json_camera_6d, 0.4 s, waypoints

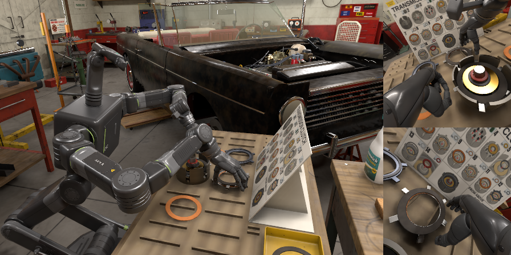R 136 205 1025, 3 92 40, 98 4 -17, 83, tips 15 -2 124, 21 97 125, 4 96 126, -13 96 122, -27 93 108. L 32 118 1200, -6 99 11, -96 -9 27, 0, tips 17 -40 106, 19 -50 107, 7 -44 68, -10 -41 60, -21 -41 55. Base. Camera 642, -3 -92 -40
{"right": {"position": [0.136, 0.205, 1.025], "rotation": [0.177, -0.395, 0.902, 0.984, 0.044, -0.174], "gripper": 0.083, "thumb": [0.015, -0.002, 0.124], "index": [0.021, 0.097, 0.125], "middle": [0.004, 0.096, 0.126], "ring": [-0.013, 0.096, 0.122], "little": [-0.027, 0.093, 0.108]}, "left": {"position": [0.032, 0.118, 1.200], "rotation": [-0.280, 0.090, -0.956, -0.958, -0.087, 0.273], "gripper": 0.000, "thumb": [0.017, -0.040, 0.106], "index": [0.019, -0.050, 0.107], "middle": [0.007, -0.044, 0.068], "ring": [-0.010, -0.041, 0.060], "little": [-0.021, -0.041, 0.055]}, "base": [0.000, 0.000, 0.000]}

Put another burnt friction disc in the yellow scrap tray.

{"right": {"position": [0.139, 0.195, 1.029], "rotation": [0.178, -0.395, 0.901, 0.984, 0.044, -0.175], "gripper": 0.096, "thumb": [0.016, -0.026, 0.116], "index": [0.021, 0.120, 0.117], "middle": [0.004, 0.119, 0.118], "ring": [-0.013, 0.119, 0.114], "little": [-0.028, 0.116, 0.093]}, "left": {"position": [0.032, 0.118, 1.200], "rotation": [-0.283, 0.089, -0.955, -0.958, -0.086, 0.275], "gripper": 0.000, "thumb": [0.018, -0.042, 0.105], "index": [0.019, -0.049, 0.106], "middle": [0.007, -0.044, 0.069], "ring": [-0.010, -0.041, 0.061], "little": [-0.021, -0.040, 0.055]}, "base": [0.000, 0.000, 0.000]}
